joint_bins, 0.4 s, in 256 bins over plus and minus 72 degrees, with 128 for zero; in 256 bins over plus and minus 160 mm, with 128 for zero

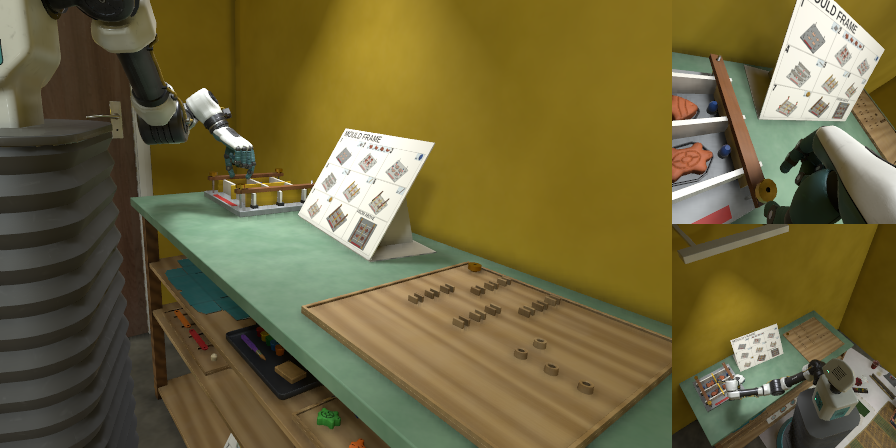R joints 42 8 54 -29 -110 107, 509 -404 903, 0 0 -100, -50 -87 0, 21, tips 15 22 124, 15 72 125, 7 43 74, -10 41 66, -21 39 59. Torso joints 395. Base. Camera -813 -346 1126, 93 -25 -27, -25 -97 5

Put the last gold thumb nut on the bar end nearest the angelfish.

125 128 136 126 129 118 57 128 128 128 128 128 128 128 128 128 128 128 128 128 128 128 128 128 128 128
